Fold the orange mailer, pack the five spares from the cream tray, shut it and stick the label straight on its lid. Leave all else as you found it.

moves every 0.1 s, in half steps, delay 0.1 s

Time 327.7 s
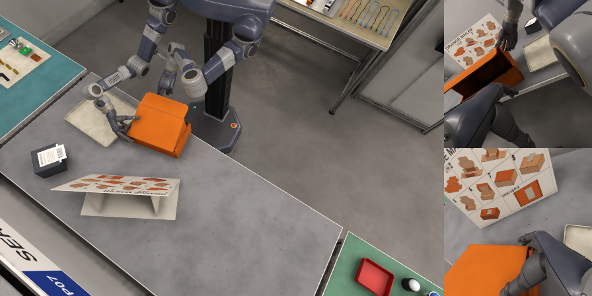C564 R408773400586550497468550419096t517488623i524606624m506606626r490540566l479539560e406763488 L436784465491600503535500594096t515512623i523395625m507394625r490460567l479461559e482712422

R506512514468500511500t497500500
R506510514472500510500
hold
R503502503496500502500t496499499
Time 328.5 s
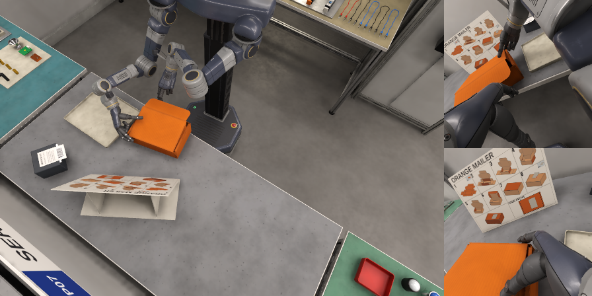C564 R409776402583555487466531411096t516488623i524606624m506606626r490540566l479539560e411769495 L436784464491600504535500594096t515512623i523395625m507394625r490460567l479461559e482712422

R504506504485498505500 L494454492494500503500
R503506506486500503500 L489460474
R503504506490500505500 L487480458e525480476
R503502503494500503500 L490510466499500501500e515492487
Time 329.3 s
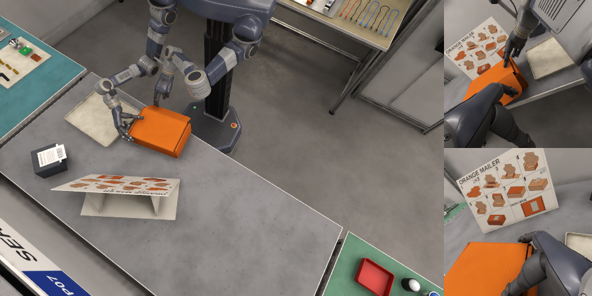C564 R409777403581556483465523409096t513487622i524606624m506606626r490540566l479539560e413771497 L432785455488599498535507593096t515512623i523395625m507394625r490460567l479461559e485711419

R500496497508500497500t498501500 L501564496487500505500e481534523
R501496499t500502501 L501540499e489524515
Rt502501501 L501514499497498503500m499496500e497506503
Rt503500501 Le501500499
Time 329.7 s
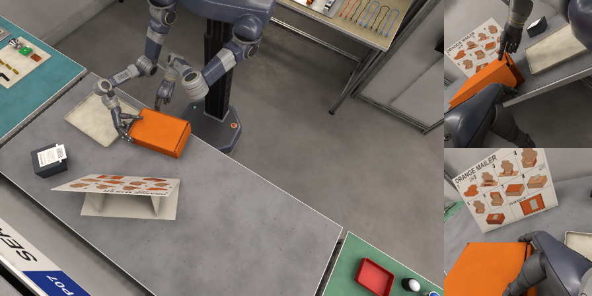C564 R409776402582555485466527410096t512488623i524606624m506607625r490540566l479539560e412770496 L432793455485598491535514593096t515512623i523396625m506395625r490460567l479461559e482716423

hold
L503500500501500499500
hold
R503500500 Lm499498499
R504500498
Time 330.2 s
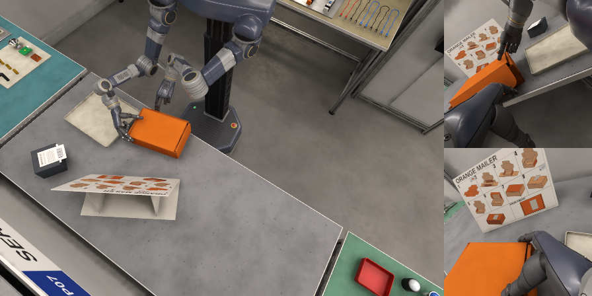C564 R409776402582555485466527410096t514488623i524606624m506607625r490540566l479539560e412770496 L432794455486598491535514593096t515512623i523396625m506394626r490460567l479461559e482716423

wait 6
Lm499497500
hold
hold
hold
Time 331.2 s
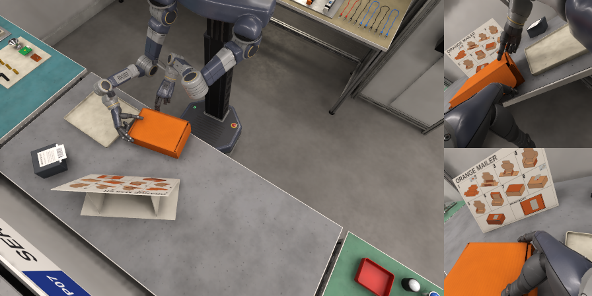C564 R409776402582555485466527410096t514488623i524606624m506607625r490540566l479539560e412770496 L432794455486599491535514593096t515512623i523396625m506394625r490460567l479461559e482716423

hold
hold
hold
hold
Lm500499499
hold
hold
hold
L501500499
hold
hold
hold
Lm499497500
hold
hold
hold
hold
hold
hold
hold
hold
hold
hold
hold
hold
hold
Lm500498499
hold
hold
hold
hold
hold
hold
hold
hold
hold
hold
hold
Lm499497500
hold
hold
hold
hold
hold
Lm500498500
hold
Lm500499500
hold
hold
Lm499499499
hold
hold
hold
hold
hold
hold
Lm500498500
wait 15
Lm499498499
hold
hold
hold
hold
Lm500497500
hold
hold
hold
hold
hold
hold
hold
hold
Lm499498500
hold
hold
hold
hold
R504498498503498500500 L500516497490498505500m500499499
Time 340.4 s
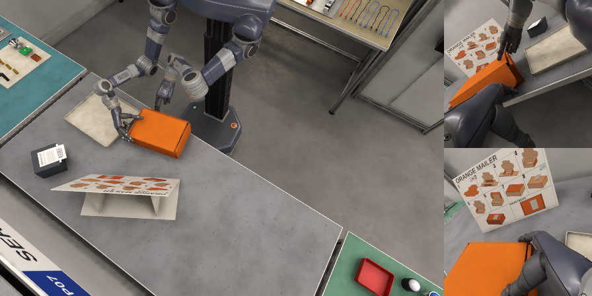C564 R409776402582555485466527410096t514488623i524606624m506607625r490540566l479539560e412770496 L432794455486599491535514593096t515512623i523396625m506393626r490460567l479461559e482716423

R506496497507496498500 L496530496478496509500
R506496497508496497500 L497524497472496510500
R503496497508498497500 L498506496475498509500
R501494499508500497500 L500488494486500506500
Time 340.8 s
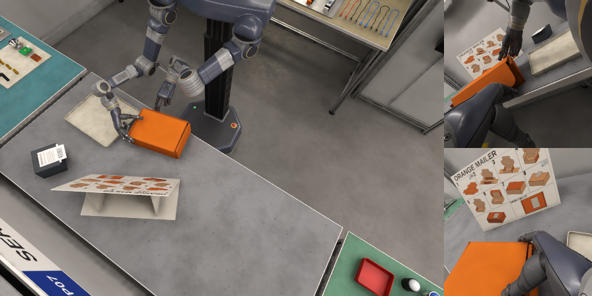C564 R409776401583554490468533411096t514488623i524606624m507608625r490540566l479539560e410768493 L431798453479594472531533589096t515512623i523396625m506395625r490460567l479461559e476722431

R503494497511500497500 L500476492e498480496
R501492496518500495500m500497500 L498466487
R500490494522500494500m499496500 L497460483500500500500m500496500
R500488492525500491500m499495501 L495456482m500495499
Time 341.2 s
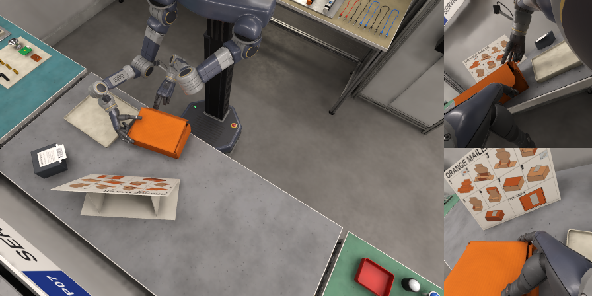C564 R409774400585552497470544416096t515488623i524607624m507610624r490540566l479539560e407764489 L430791451478593471531535588096t515512623i523396625m506396626r490460567l479461559e477717429

R500488492528500490500m499494501 L495456479
R500490492527500492500m499493501 L495456479503500500500m500494499e515460475
R500490492524500492500m499492501 L495456479504500498500
R501492493520500494500m499492501 L496460480506500497500m500495499
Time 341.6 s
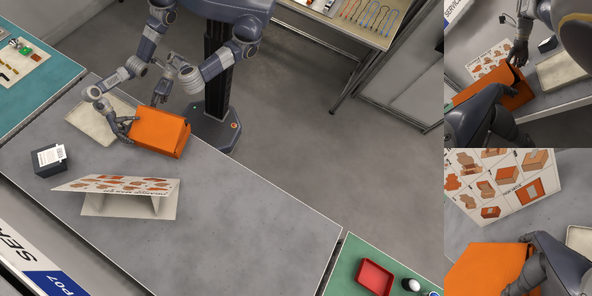C564 R408772398589545506473562426096t515487622i524606624m507610624r490540566l479539560e403757481 L428782447479593472531534589096t515512623i523396625m506393626r490460567l479461559e479710425

R501494496515500495500m499491502 L495468479508500497500
R501496499510500498500t499502501m499491502 L495476479514500497500
Rt498503501 L495480482515500495500
Rt497504501m499491502 L498486490511502497500m500496498
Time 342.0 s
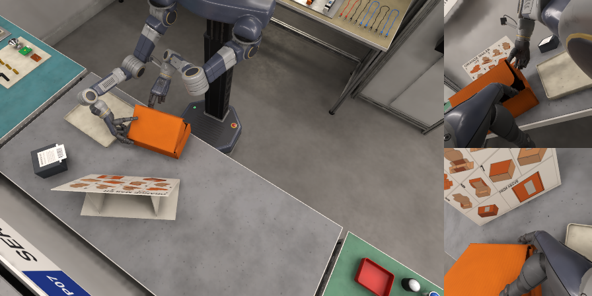C564 R408771397590543509475568431096t518485622i524606624m506608625r490540566l479539560e401753478 L427778443482596480531525591096t515512623i523396625m506394626r490460567l479461559e484706419

R506500505500500500500t496505501m499491501
Rt495506501
Rm499491501 L501496499500500500500
R504502504t494507501 Lm501494498
hold
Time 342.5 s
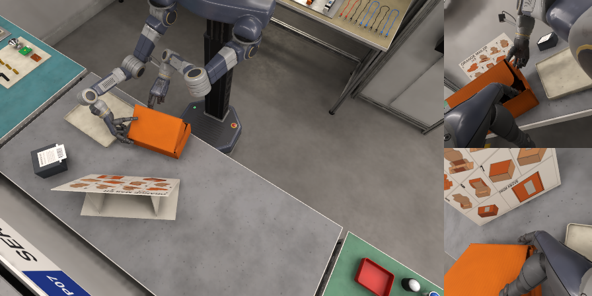C564 R408771397590542509475568431096t518488623i524606624m506607625r490540566l479539560e401753478 L427777443482597482532523592096t515512623i523396625m506395625r490460567l479461559e485706418

Rt493505501m499491502 Lm501493499
Rt492505500
Rm499490501 L500494497m501493499
Rt491505500m500491501
Rt491505500 Lm502494498
hold
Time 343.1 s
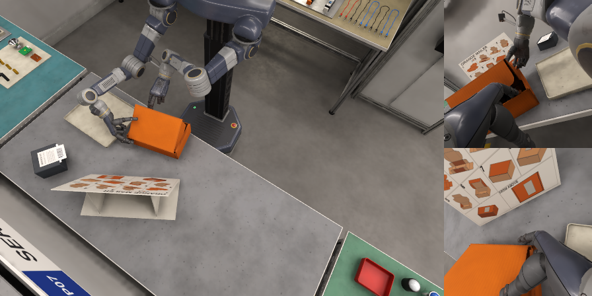C564 R407771397590542509475568431096t518488622i524606624m506606625r490540566l479539560e401753478 L427777443482597482532523592096t515512623i523396625m506394626r490460567l479461559e485706418

Rt490505500
hold
Rt489506500
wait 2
Lm501494497
hold
Rt490506501 Lm501493497
Lm501492498
hold
Rt490505500 Lm501492498
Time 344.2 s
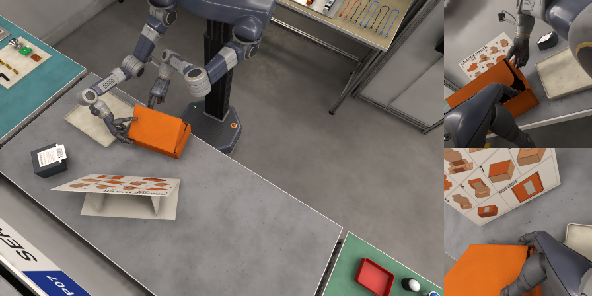C564 R408771397590542509475568432096t516488623i524606624m507605626r490540566l479539560e401752478 L427777443482597482532523592096t515512623i523396625m506394625r490460567l479461559e485706418

Lm501492498
Rt491505500
Rm499493500
Rt492505500
hold
Rt493504500m499494501
Rt493504500
Rt493504500
Rt494504500 Lm501493499
Rm499494501
hold
hold
Rt494505500m498494501
Lm501495498
hold
Rt494504501m499495501
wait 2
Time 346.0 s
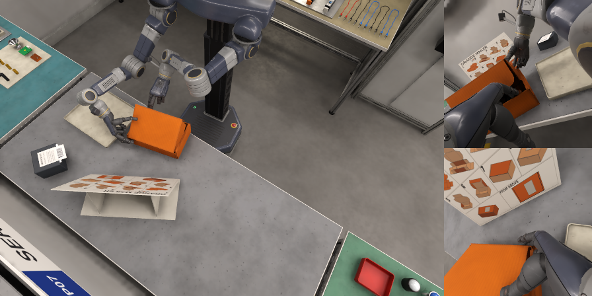C564 R407771397590542509475568431096t518490623i524606624m506605625r490540566l479539560e401752478 L427777443482597482532523592096t515512623i523396625m506394626r490460567l479461559e485706418

hold
Rm499496501
hold
Lm500495498
Rt494503500
hold
Rm499496501 Lm501494498
hold
Rm499496501
hold
Rm499497501
Lm501493498
Rm499497500
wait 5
Rt493503500
Lm501493498
hold
hold
Rm499497500
hold
hold
Rm499498501
hold
hold
hold
Lm501493498
hold
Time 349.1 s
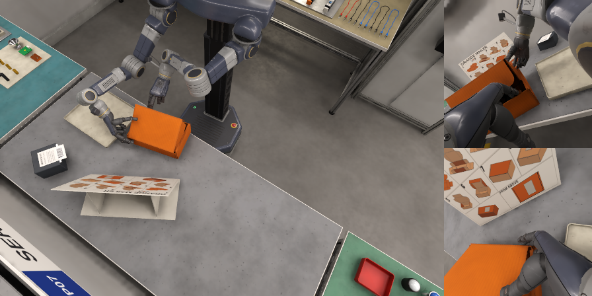C564 R408770397590542509475568431096t517490622i524606624m506606625r490540566l479539560e401752478 L427777443482597482532523592096t515512623i523396625m506392626r490460567l479461559e485706418

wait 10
Lm501493499
hold
Rm499497500
Lm501494498
hold
Lm501495498
hold
hold
Rt492503500
hold
Rm499498501
hold
Lm501495498
hold
hold
Lm501494498
Rm499498500
hold
hold
hold
hold
hold
R504506507494498503500e503504503 L500486494510500495500e515484487
R505508510489498503500e502512515 L500476492522500491500e532478475
R506512514483498506500t492503500 L500474492525500491500e537486472
